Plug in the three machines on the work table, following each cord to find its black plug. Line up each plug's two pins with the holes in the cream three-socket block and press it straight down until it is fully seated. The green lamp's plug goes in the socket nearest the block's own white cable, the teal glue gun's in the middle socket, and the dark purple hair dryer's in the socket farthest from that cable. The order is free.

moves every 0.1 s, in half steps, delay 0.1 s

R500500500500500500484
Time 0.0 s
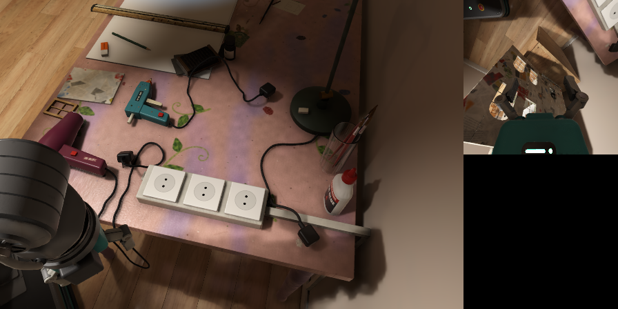C556 R462602280500600500584500554070e438553278

R495500518499502498500
R488500545495506496500
R478498572491508494500
R473498590488510494500
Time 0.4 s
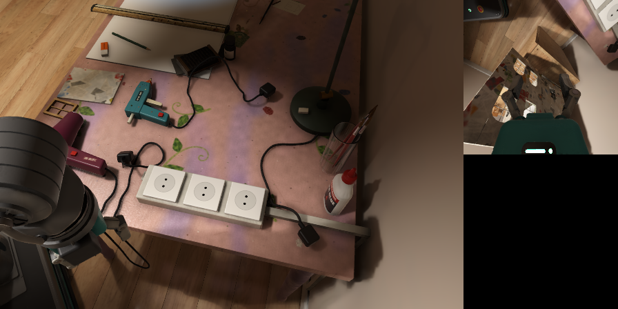C556 R460602287502600497586500552054e436553283

R471498601488512494500
R471498604488514494500
R471496601488512494500
R471496601489512495500
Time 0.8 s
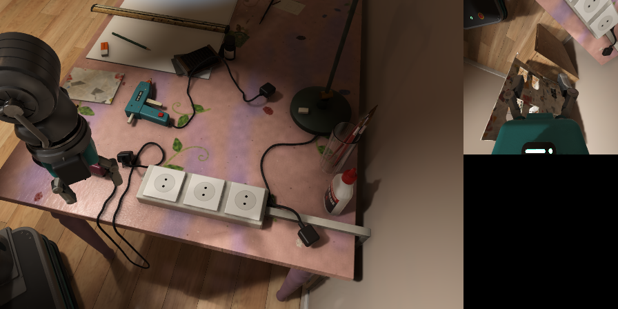C556 R454601308506599487590500544054e428553304

R471496601489512495500
R471496601487512495500
R471494601487512495500
R469494602488512496500
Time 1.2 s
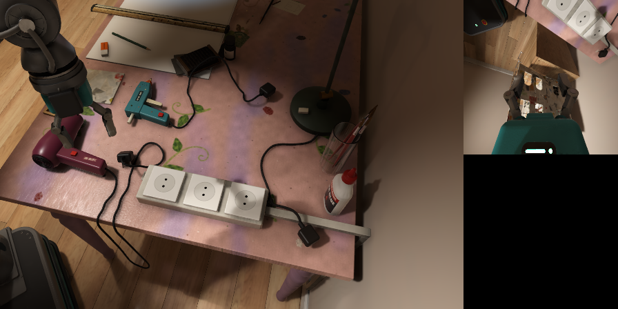C556 R448600328508597478593500536054e422553327

R469494602488512496500
R471492601488514496500
R471492601488514496500
R471492601488512496500
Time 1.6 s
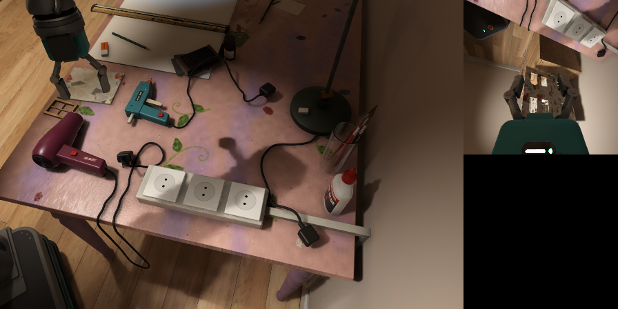C556 R441599353509594467597500526054e418553351

R474492594489510498500
R477492585489510498500
R482494564492508499500
R487496544494506499500
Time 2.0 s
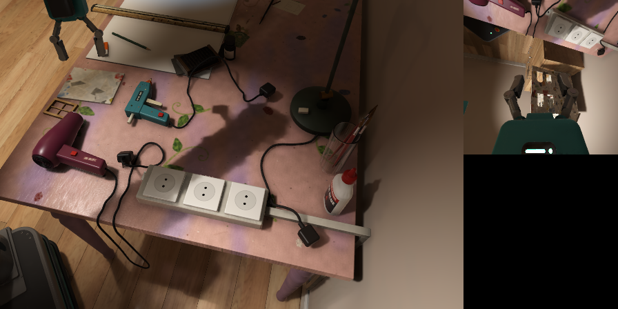C556 R435597372508590458598500518054e414553373

R492498523
R497498510
hold
hold
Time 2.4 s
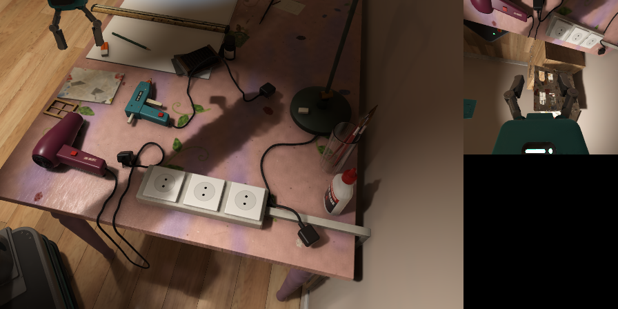C556 R434596377508589456599500516054e413553381

hold
R500504500
R500510500e501510502
R500518500e501518502
R500528500e501528502
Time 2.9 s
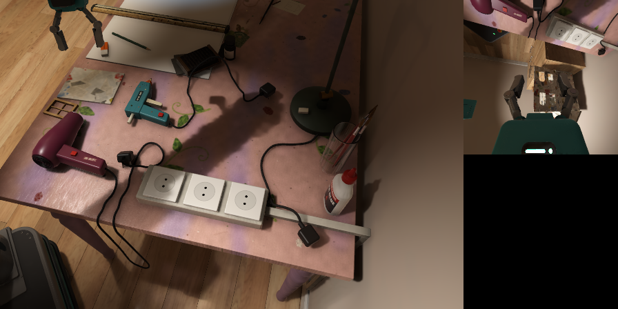C556 R434597377508590456599500516054e413554380

R500536500e501538502
R500544500e502540499
R500552500e502544496
R502556499e501544494
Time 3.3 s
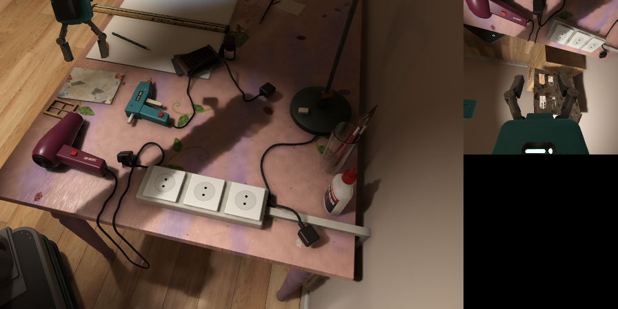C556 R434603377508590456599500516054e413561380

R500556500e502544496
R500556500e502544499
R500554500e500544500
R500552500e500544500
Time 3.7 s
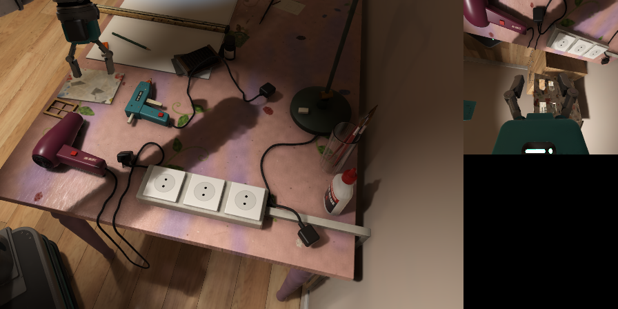C556 R434615377507590458599500516054e413571380

R500556500e502544499
R500556500e502544499
R499556498e502544499
R499554498e500544500
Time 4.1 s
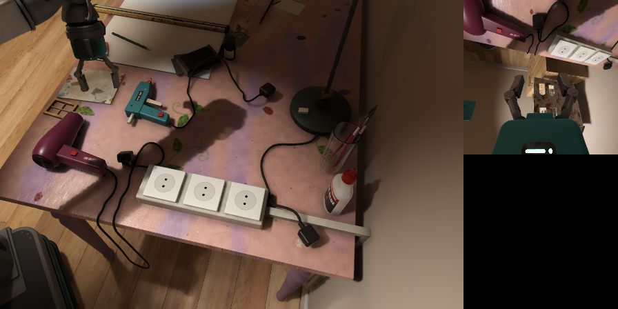C556 R434625377507590458599500516054e413581380

R500554500e501544502
R500554500e503544500
R500554500e501544502
R500552500e501544502
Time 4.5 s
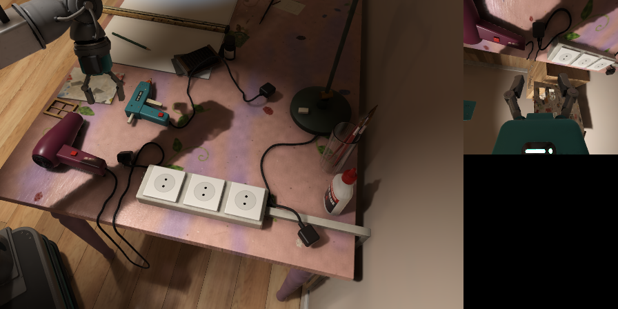C556 R434635377507590458599500516054e413591380

R500554500e503544500
R500554500e502544499
R500554500e502544499
R500554500e503544500
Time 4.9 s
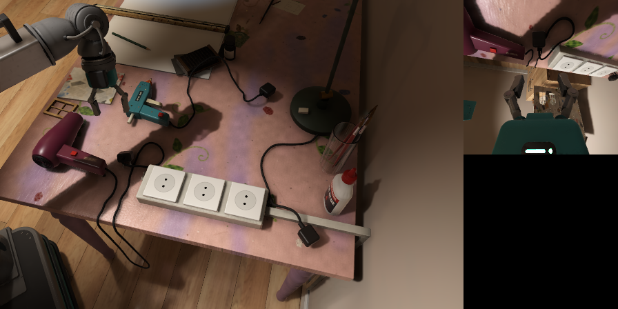C556 R434645377507590458599500516054e413601380

R500554500e502544499
R500554500e502544499
R500550500e501544502
R500544500e501544504
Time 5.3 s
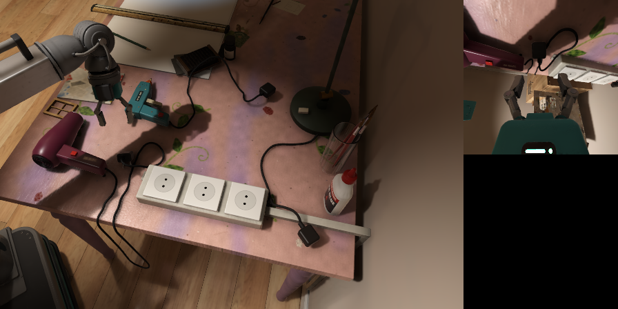C556 R434655377507590458599500516054e413611380

R500532500e501536504
R500518500e501520502
R500506500e501506502
hold
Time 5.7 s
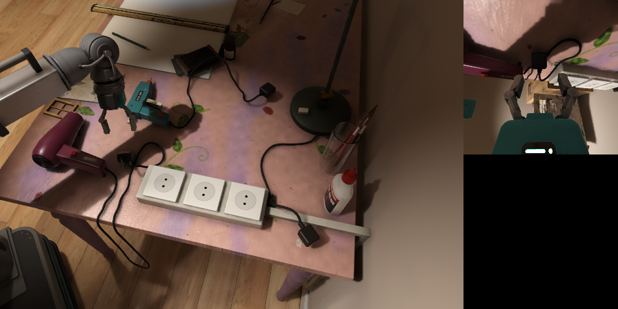C556 R434662377508590456599500516054e413618380

hold
hold
R501500487500502500500
R502500472
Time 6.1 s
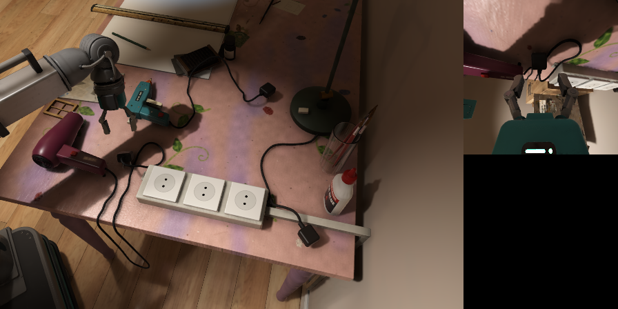C556 R434662377508590456599500516054e413619381

R503498459498504501500
R503498456
R503500466500502500500
R501500480500502500500
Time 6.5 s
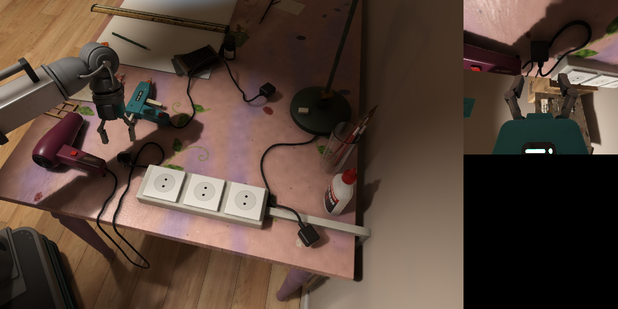C556 R435662368506589456599500514054e414619374

R501500492
hold
hold
hold
R500492500489502498500
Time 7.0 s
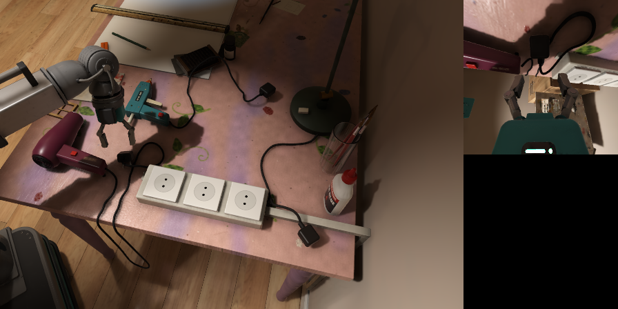C556 R435662366506589456599500513054e414619371

R500482500480504497500
R500482500482504498500
R500486500487502499500
R500494500493502500500
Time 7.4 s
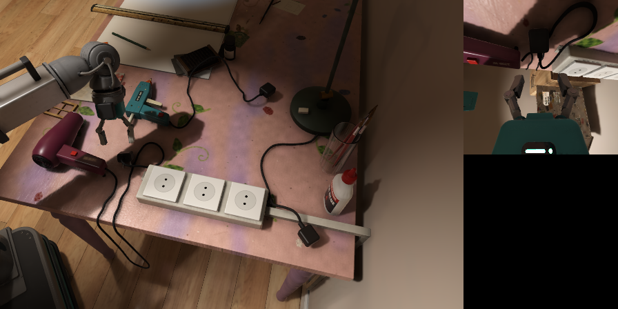C556 R435660366506584447599500511054e415618375

hold
hold
hold
hold
R502510499e500510500
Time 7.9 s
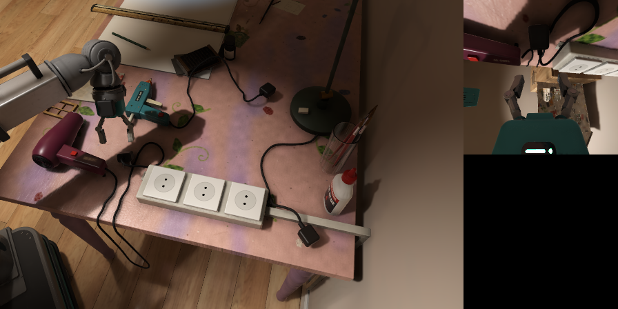C556 R435659367505583444599501510054e415618377

R502526499e500526500
R500542500e499538498
R500552500e498544497
R500558500e498546494
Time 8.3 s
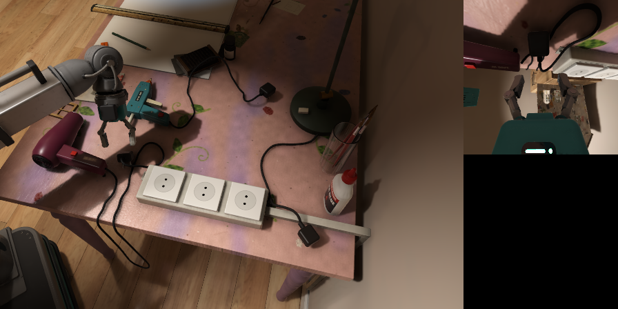C556 R435664366505583444599501510054e415623377

R500556500e499544496
R500552500e499544498
R500544500e498544504
R500526500e499532506
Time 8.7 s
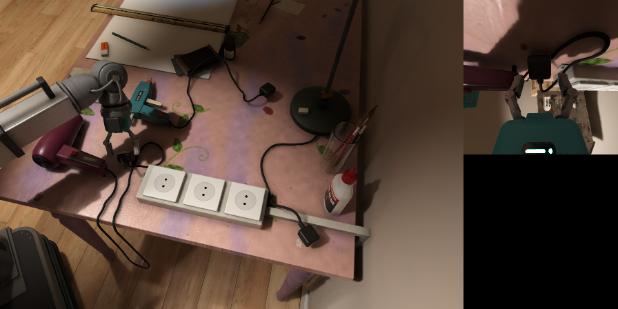C556 R435674366505583445599500510054e415634376

R500508500
hold
hold
hold
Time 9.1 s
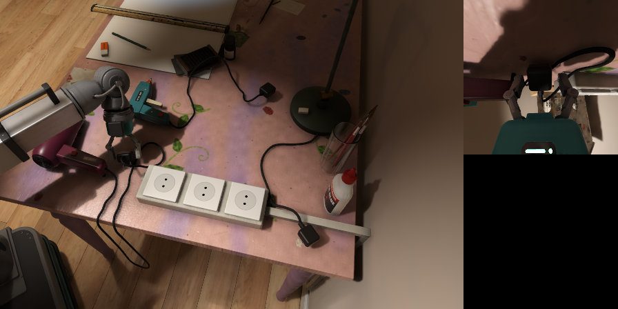C556 R435678366505583444599501510054e415637377

R500500500500500500460
R500500500500500500460
R500500500500500500460
R500500500500500500460
R500500500500500500460
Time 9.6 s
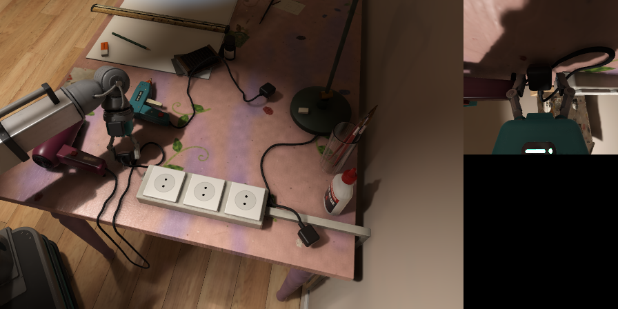C556 R435678366505583444599501510044e415637377

R500500500500500500464
hold
hold
hold
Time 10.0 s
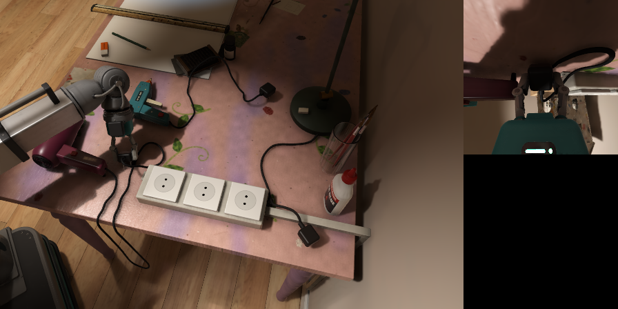C556 R435678366505583444599500510035e415637377

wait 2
R500492500e497492500
R500476500e497478500
R499460498e498462501
R499448498e498456501
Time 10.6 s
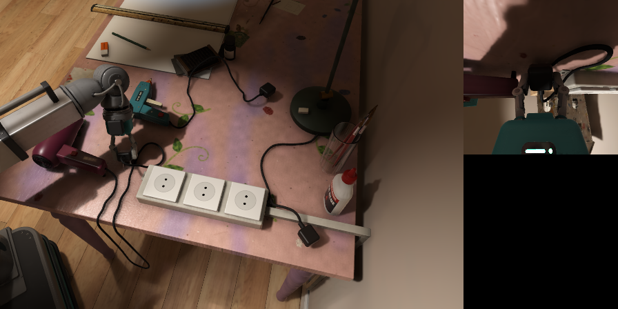C556 R435676367505583444599501510035e415635377

R500440500e499454506
R500442500e499456506
R500446500e500456503
R500444500504500499500e498456501
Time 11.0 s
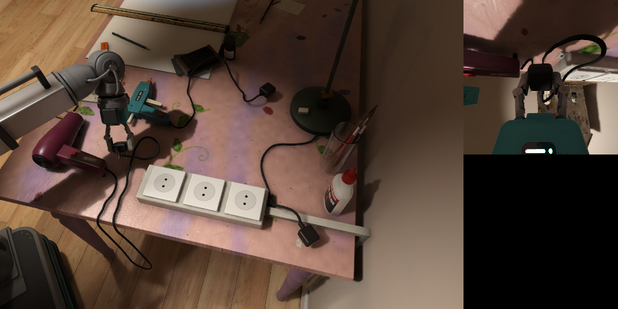C556 R435665366506581442599501510035e415625377

R500444500e498456501
R500446500e500456500
R502452499e500456497
R500462500e501458494
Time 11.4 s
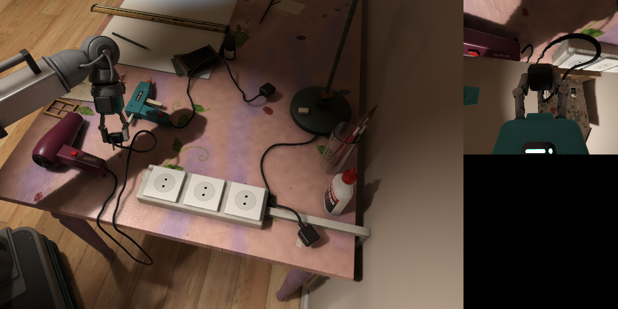C556 R435655366506581442599500510035e415615377

R500478500e499476496
hold
hold
hold
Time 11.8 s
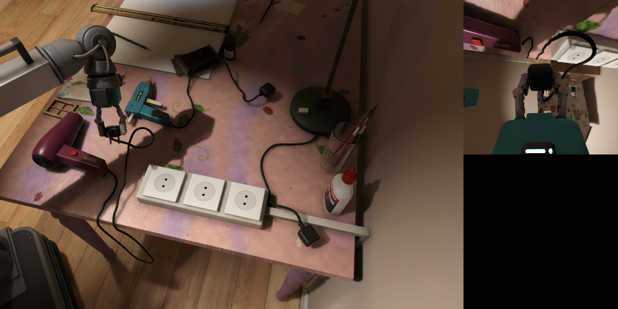C556 R435650367506583444599500510035e415609377

hold
hold
hold
hold
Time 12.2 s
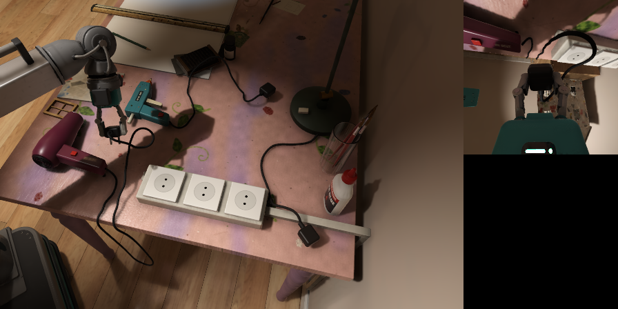C556 R435650366506583444599500510035e415610377

hold
hold
hold
hold
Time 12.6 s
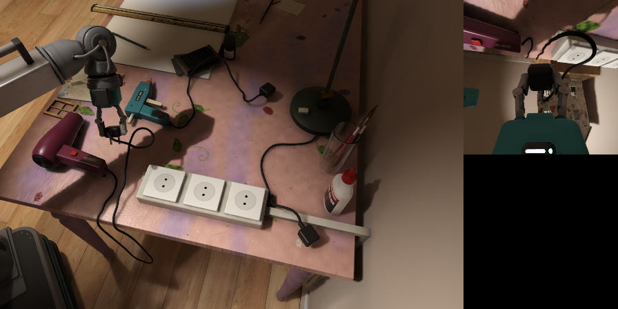C556 R435650366506583444599500510035e415610377

R507504495506492501500
R515510490511482502500
R520514483516474501500
R525516483518470505500
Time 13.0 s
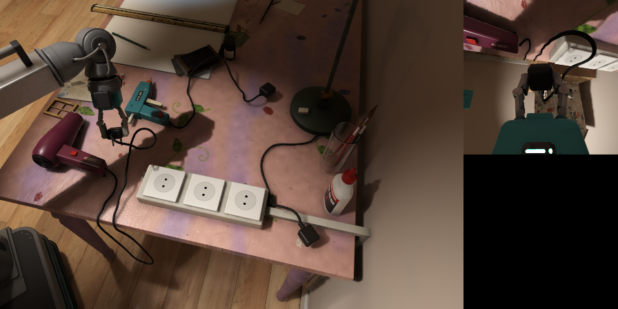C556 R437651365508585448599500517035e415610374

R526516482519470506500
R528514480519470506500
R526512482519468506500
R526512482517468507500
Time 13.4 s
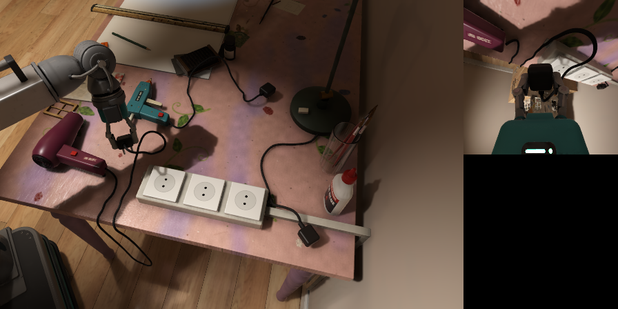C556 R442654362515591462592501538035e416610364

R526510482519468509500
R525510483517468510500
R525508483515470511500
R525508483516470513500
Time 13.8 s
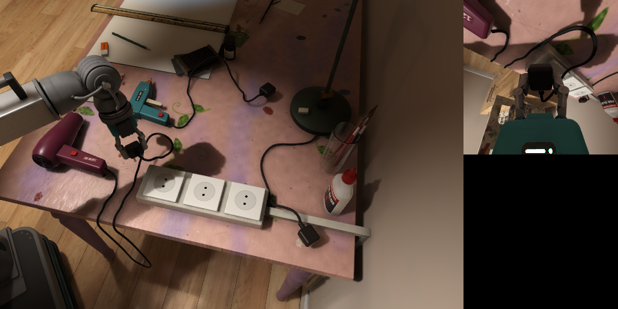C556 R448657358516596479581500559035e420610353

R526506482515470514500
R526504482515468514500
R526504482513468515500
R525502480512470516500
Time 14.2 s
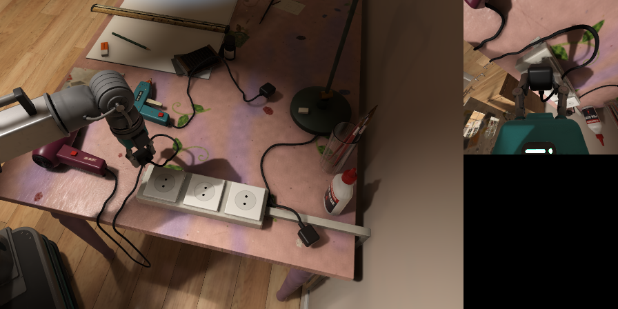C556 R453658354509599493565500576035e428610344

R523500481510470517500
R523500481510468517500
R525498480510470517500
R523498481507470517500
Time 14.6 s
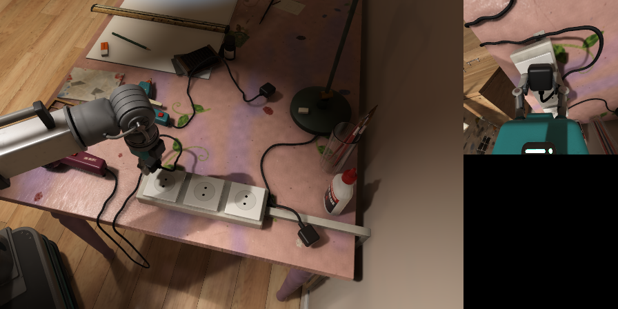C556 R459658350497600502545500589035e439610337

R522496482504472517500
R520496486503476515500
R515496490504484512500
R509498491503490508500
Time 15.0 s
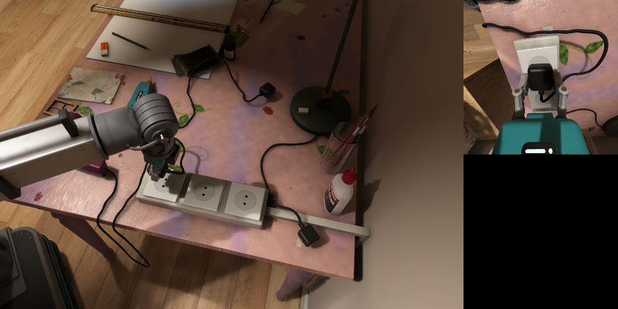C556 R463658346484599504526500597035e449610334

hold
R502500499500498500500
hold
hold
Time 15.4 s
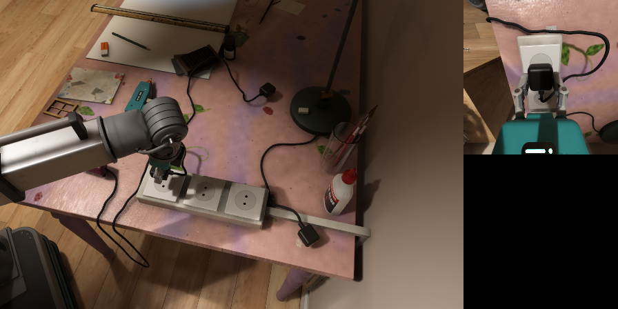C556 R465658345480598505521500598035e452610333

hold
R498508501e500510500
R500526500e500526500
R500542500e500540500
R500550500e500546500
